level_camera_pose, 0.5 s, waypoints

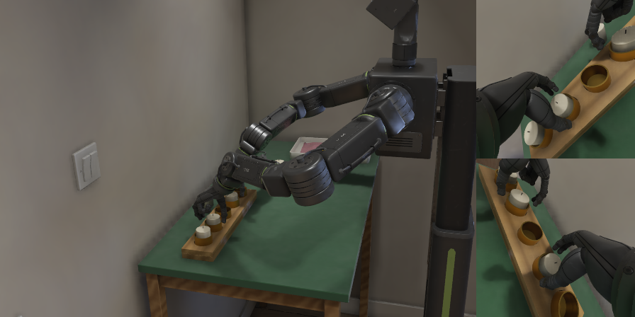R -56 684 1521, 0 100 -1, -97 0 -22, 58, tips 12 4 105, 20 74 105, 5 75 106, -9 33 55, -18 33 48. L -106 683 1369, 0 100 1, 89 0 -45, 59, tips 13 -3 105, 20 -75 105, 5 -75 105, -8 -34 55, -18 -33 48. Base. Camera 749, -2 35 94, 100 5 0
R486671630500600499403500478058t500500500i500500500m500500500r500500500l500500500 L474671592500600501589500455059t500500500i500500500m500500500r500500500l500500500 B500500500

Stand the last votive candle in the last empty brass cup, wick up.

R486666631500600499402500479059r500501501l501500502 L473666593500600501590500456059t500501500r500501501l500500502
